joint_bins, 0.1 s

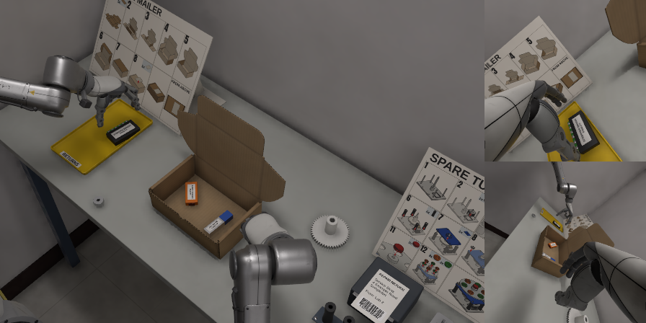R joints 21 38 -1 128 70 -88 -28, 565 -244 166, 25 8 -96, 34 93 17, 36, tips 14 25 134, 26 76 135, 7 77 135, -11 44 71. L joints 54 73 -73 107 45 -44 58, 680 359 85, 2 0 -100, -99 14 -2, 94, tips 10 4 134, 26 -106 136, 7 -106 136, -11 -44 71. Torso joints 765. Base. Camera 61 -630 1202, 49 42 -76, 65 -76 0

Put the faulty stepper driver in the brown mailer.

128 128 128 128 128 128 128 87 128 128 128 128 128 128 128 128 128 128 128 128 124 125 128 125 123 131 129 231 128 128 128 128 128 128 128 128 128 128 128 128 128 128 128 128
